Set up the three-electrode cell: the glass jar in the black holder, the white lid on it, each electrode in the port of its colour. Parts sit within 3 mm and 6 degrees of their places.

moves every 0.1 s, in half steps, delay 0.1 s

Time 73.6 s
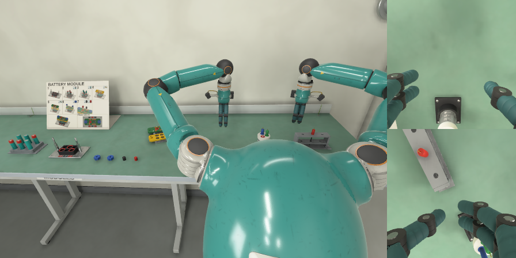C531 R615619465500600500455500411015t500483645i512516646m488516646e666570411 L528616468500600500514500599085t500552646i512450646m488450646e459569442

R578502503500524500500
R576504504502522499500
R570510505502520499500e521502474
R545522504500514500500
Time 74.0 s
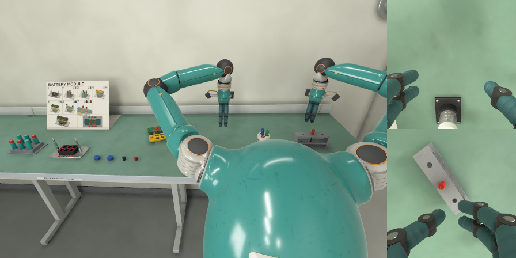C531 R631620466500600500440500420015t500483645i512516646m488516646e672572404 L528616468500600500514500599085t500552646i512450646m488450646e459569442

R521532503
R507534501
R503526501
R500516500
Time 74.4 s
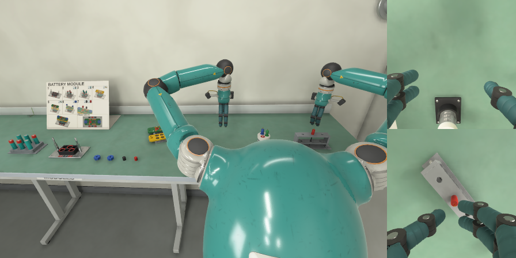C531 R638626467499600500435500424015t500483645i512516646m488516646e674574402 L528617468500600500514500599085t500552646i512450646m488450646e459569442

hold
hold
hold
R500502500
R499506498
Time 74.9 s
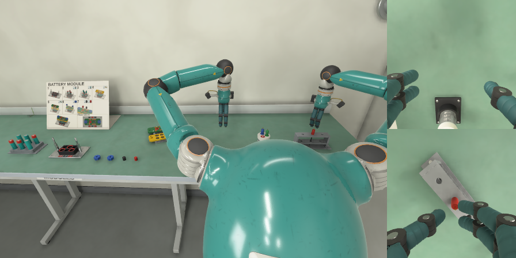C531 R638628467500600500435500424015t500483645i512516646m488516646e675574402 L528617468500600500514500599085t500552646i512450646m488450646e459569442

R499512498
R500514500
R500518500
R500520500
